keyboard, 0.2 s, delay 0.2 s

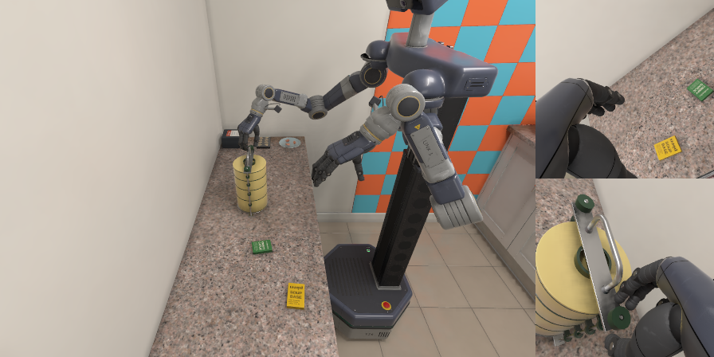R -93 613 1099, 0 100 0, -70 0 -71, 35, tips 15 22 124, 24 72 126, 7 72 125, -10 40 63, -21 39 57. L 173 437 606, 0 100 0, 100 0 -3, 96, tips 15 12 123, 21 -106 124, 4 -106 125, -13 -107 122, -28 -104 102. Base. Camera 872, -2 58 81, 100 3 0

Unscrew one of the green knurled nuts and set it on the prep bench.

R> f1 e15
